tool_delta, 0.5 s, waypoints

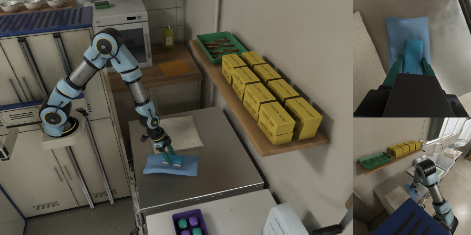R -58 977 858, 35 93 -10, -28 0 -96, 44. Camera 1023, -2 64 77, 100 4 0

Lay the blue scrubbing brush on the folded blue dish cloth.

R496500510500500500491
